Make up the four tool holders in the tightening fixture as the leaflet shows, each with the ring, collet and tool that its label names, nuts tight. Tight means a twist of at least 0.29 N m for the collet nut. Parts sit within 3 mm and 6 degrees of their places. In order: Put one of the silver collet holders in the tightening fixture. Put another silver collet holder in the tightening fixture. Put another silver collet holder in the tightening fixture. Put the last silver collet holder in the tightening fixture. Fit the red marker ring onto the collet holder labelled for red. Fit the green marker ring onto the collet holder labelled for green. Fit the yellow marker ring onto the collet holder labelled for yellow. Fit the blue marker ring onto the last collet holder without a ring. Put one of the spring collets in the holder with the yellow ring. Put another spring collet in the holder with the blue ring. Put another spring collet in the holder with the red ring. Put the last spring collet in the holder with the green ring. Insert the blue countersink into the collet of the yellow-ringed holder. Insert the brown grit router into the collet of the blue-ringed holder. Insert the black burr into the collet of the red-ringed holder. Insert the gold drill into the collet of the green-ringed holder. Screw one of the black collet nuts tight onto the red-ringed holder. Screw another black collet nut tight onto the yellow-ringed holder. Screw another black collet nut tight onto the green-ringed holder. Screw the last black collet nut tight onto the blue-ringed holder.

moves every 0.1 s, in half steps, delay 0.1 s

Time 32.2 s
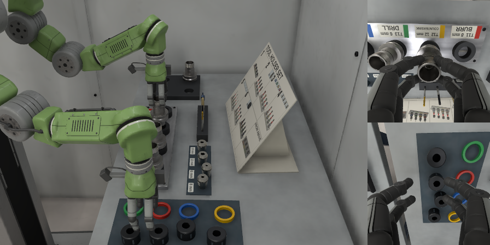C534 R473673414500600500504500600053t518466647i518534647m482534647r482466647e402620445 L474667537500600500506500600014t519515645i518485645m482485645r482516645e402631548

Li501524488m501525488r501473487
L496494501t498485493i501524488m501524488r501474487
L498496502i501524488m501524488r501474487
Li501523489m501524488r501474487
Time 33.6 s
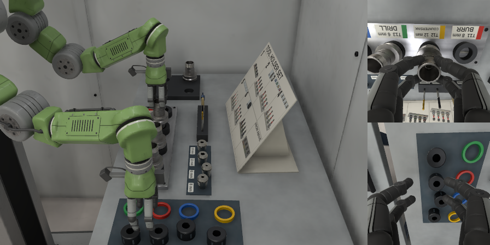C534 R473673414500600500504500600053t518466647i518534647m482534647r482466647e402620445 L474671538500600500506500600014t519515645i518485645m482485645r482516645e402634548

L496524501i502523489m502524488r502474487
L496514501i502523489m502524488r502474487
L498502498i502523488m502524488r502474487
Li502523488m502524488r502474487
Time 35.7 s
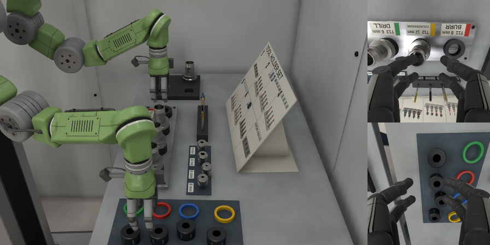C534 R473673414500600500504500600053t518466647i518534647m482534647r482466647e402621445 L477665547500600500506500600038t518527647i518473647m482473647r482527647e404628550

L532506619
L530506619
L530506619
L532506619502498498500
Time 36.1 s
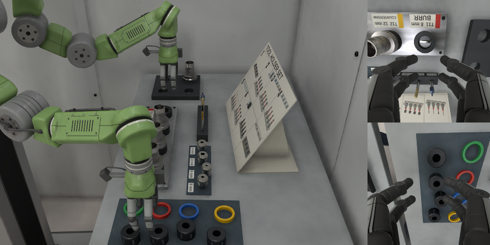C534 R473673414500600500504500600053t518466647i518534647m482534647r482466647e402621445 L484666574499600499506501600038t518527647i518473647m482473647r482527647e414626559

L532506619
L532506619
L532506619
L532504617
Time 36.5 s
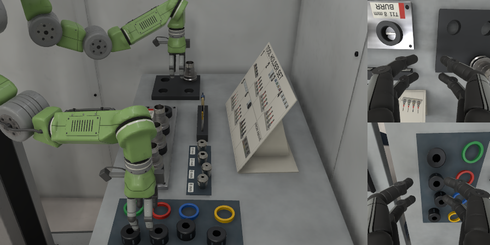C534 R473673414500600500504500600053t518466647i518534647m482534647r482466647e402621445 L491668596499600499505501600038t518527647i518473647m482473647r482527647e422624568

L532504617
L531506613
L528506605
L524510586504498497500
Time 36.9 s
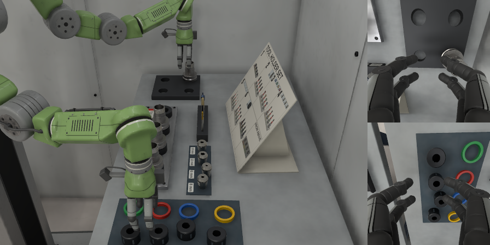C534 R473673414500600500504500600053t518466647i518534647m482534647r482466647e402621445 L498670624499600499505501600038t518527647i518473647m482473647r482527647e435613585

L516514558
L508512531
L503504510
hold
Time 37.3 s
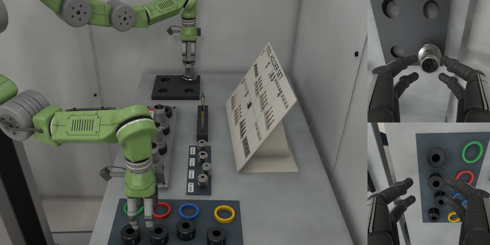C534 R473673415500600500504500600053t518466647i518534647m482534647r482466647e402621445 L501673635499600499505501600038t518527647i518473647m482473647r482527647e439609591

hold
hold
L498498498
L498500498
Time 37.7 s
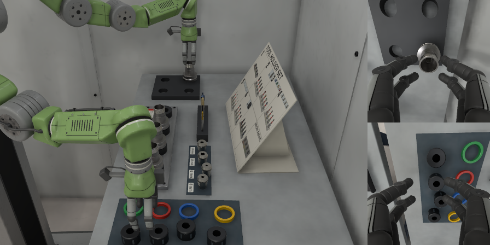C534 R473673414500600500504500600053t518466647i518534647m482534647r482466647e402621445 L502673635500600500505500600038t518527647i518473647m482473647r482527647e439609590

L498512498
L498524498t500496500i500503500m500503500r500497500
L498530498t500491500i500508500m500508500r500491500
L498528498t500496500i500503500m500503500r500497500
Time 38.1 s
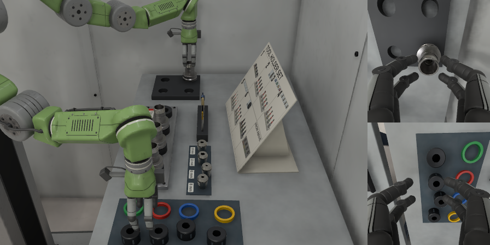C534 R473673415500600500504500600053t518466647i518534647m482534647r482466647e402621445 L502676635500600500505500600037t518526647i518474647m482474647r482527647e439610590

L496518499t500491497i500512496m500512496r500488496
L498506498t500497500i500502500m500502500r500498500
Lt500496501i500503501m500503501r500496501
Lt500496499i500506499m500506499r500494499
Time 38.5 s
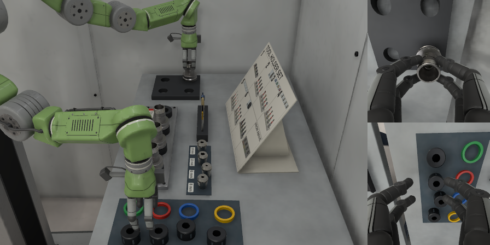C534 R473673415500600500504500600053t518466647i518534647m482534647r482466647e402621445 L502680635500600500505500600020t518518646i518482645m482482645r482518645e439610591

Lt500487494i500520492m500520492r500481492
Lt500484492i500524489m500524489r500478489
Lt500487494i500519492m500519491r500481492
Li500518492
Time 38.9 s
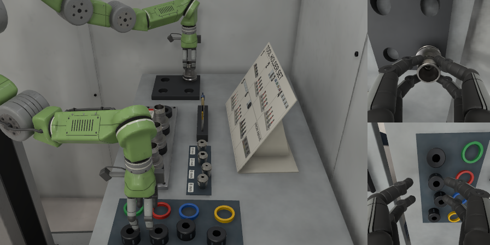C534 R473673415500600500504500600053t518466647i518534647m482534647r482466647e402621445 L502680635500600500505500600015t519515645i518484645m482484645r482516645e439610591

Lm500519491r500482492
Lt499487494i500519491r500481492
Lt499486493i500521490m500521490r500479491
L498496498t499485493m500522489r500479490
L497494496i500523489m500523489r500478490
Lt500483492i500524488m500525488r500476489
Lt500482491i500526486m500526486r500474487
Lt499480490i500528485m500528485r500472486
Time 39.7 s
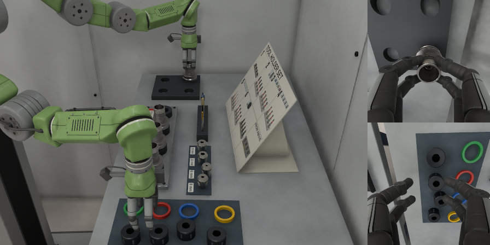C534 R473673415500600500504500600053t518466647i518534647m482534647r482466647e402621445 L502680635500600500505500600014t519515645i518485645m482485645r482516645e439611590

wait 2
L497472496
L497452496
L499434496500500498500
L494424489
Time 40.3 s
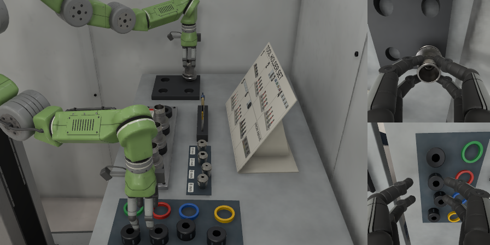C534 R473673415500600500504500600053t518466647i518534647m482534647r482466647e402621445 L502677635500600500505500600014t519515645i518485645m482485645r482515645e438611590

L483436464
L473456435
L463476406
L462482394500502502500
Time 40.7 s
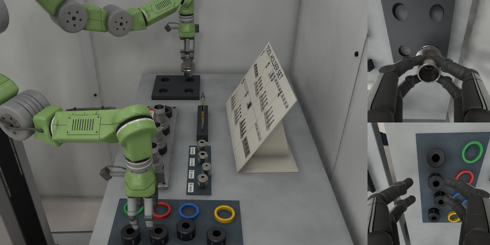C534 R473673415500600500504500600053t518466647i518534647m482534647r482466647e402621445 L499667628501600500505500600014t519515645i518485645m482485645r482516645e434614585

L459486388
L457488389
L457488387
L457492387
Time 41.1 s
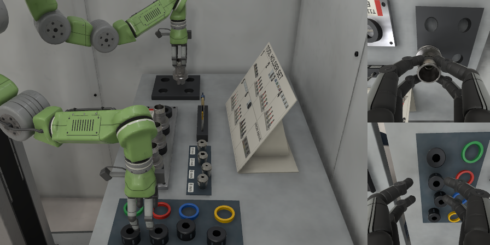C534 R473673415500600500504500600053t518466647i518534647m482534647r482466647e402620445 L491665606500600501506499600014t519515645i518485645m482485645r482515645e423622572

L457492389498502500500
L457492389i501528485m501528485r501473487
L459492390
L460496398
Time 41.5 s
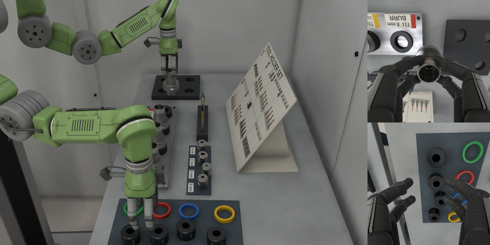C534 R473673415500600500504500600053t518466647i518534647m482534647r482466647e402620445 L482665583501600501506499600014t519515645i518485645m482485645r482516645e411627560

L469502421
L479508448
L489506475
L495500491t499481491i501527486m501528485r501473487
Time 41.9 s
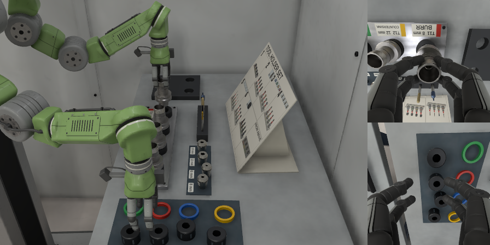C534 R473673414500600500504500600053t518466647i518534647m482534647r482466647e402621445 L476666566500600501506499600014t519515645i518485645m482485645r482516645e403629554

hold
Li501527486m501527485r501474487
hold
hold
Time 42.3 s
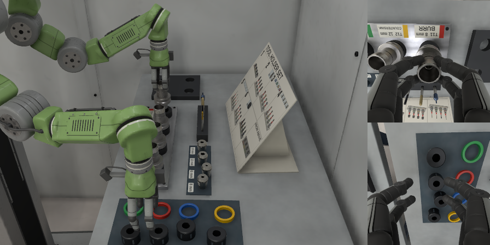C534 R473673415500600500504500600053t518466647i518534647m482534647r482466647e402621445 L475667565500600500506500600014t519515645i518485645m482485645r482516645e403630554

Li501527485m501527485r501474487
L498494500i501527485m501527485r501474487
Li501527486m501527485r501474487
L498494500i501527486m501527485r501474487
Li501527485m501527485r501474487
Li501527485m501527485r501474487
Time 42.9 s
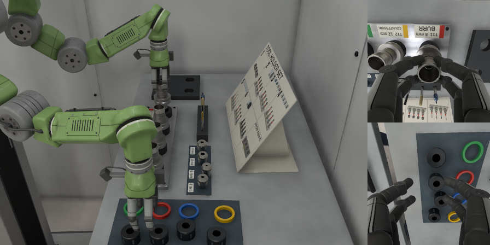C534 R473673414500600500504500600053t518466647i518534647m482534647r482466647e402621445 L475667565500600500506500600014t519515645i518485645m482485645r482516645e403630554

L496498501i501527485m501527485r502474487
L497506504i501527485m501527485r502474487
L499516504i502527485m502528485r502474487
L498524502i502527485m502528485r502474487e498508500
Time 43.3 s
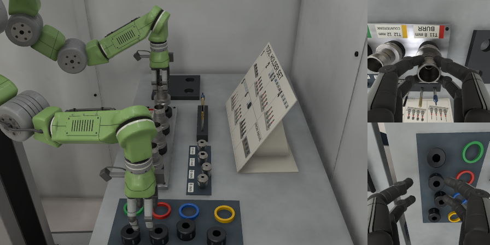C534 R473673414500600500504500600053t518466647i518534647m482534647r482466647e402621445 L475669566500600500506500600014t519515645i518485645m482485645r482516645e403631554

L498526500i502527485m502528485r502474487e494506499
L496524501i502527485m502528485r502474487
L496516501i502527485m502528485r502474487
L498502500i502527485m502528485r502474487
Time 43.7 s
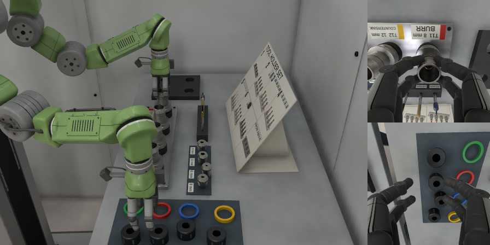C534 R473673414500600500504500600053t518466647i518534647m482534647r482466647e402621445 L475676566500600500506500600014t519515645i518485645m482485645r482516645e402633554

L496496501i502527486m502527485r502474488
Li502527486m502527485r502474488
Li502527486m502527485r502474488
R499504506t500497500i500503500m500503500r500497500 L496502501t499490496i501514494m501515494r501486495
R500510518 L496500501t500501500i500501500m500501500r500499500
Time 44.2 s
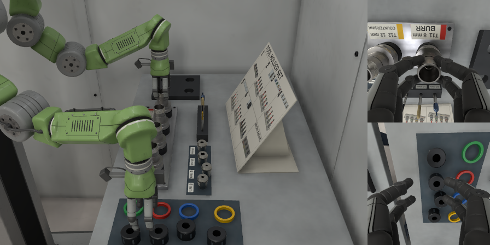C534 R473673414500600500504500600053t518466647i518534647m482534647r482466647e402621445 L476676566500600500506500600014t519515645i518485645m482485645r482516645e402634554

R505522536t500498500 Li500499500m500499500r500501500
R509534555 L498498502t500502500i500499500m500499500r500501500
R513544571 L498498502t500502500i500499500m500499500r500502500
R515552583 Lt500502500i500499500m500499500r500502500
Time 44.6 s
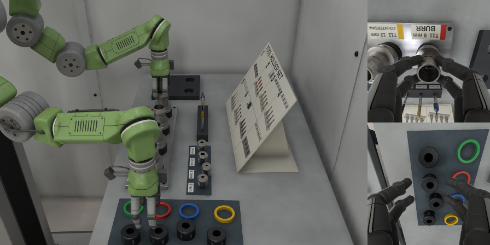C534 R474678421500600500504500600057t518463647i518537647m482537647r482463647e401622447 L475676565500600500506500600019t519517645i518482645m482482646r482517646e402634554

R513554583500500500500 L496486501t500505500i500496500m500496500r500506500
R512552575 L496468501t500511501i500488500m500488500r500512500
R510546559 L498454502t499513501i500482500m500483500r500514500
R505536538 L499452506t499510501i500488501m500488501
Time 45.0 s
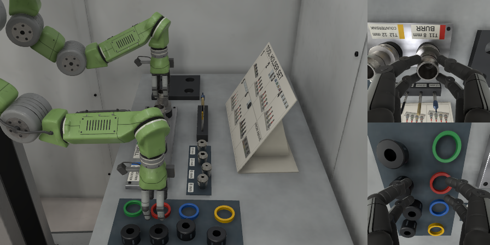C534 R477689438499600499504501600058t518463647i518537647m482537647r482463647e401626450 L475673566500600500506500600030t519523646i518477646m482477646r482523646e402632554

R501524520 L501462526i500495500m500495500
L506478558t500503500i500500501
R500500502 L508494590
L511506612r500501501
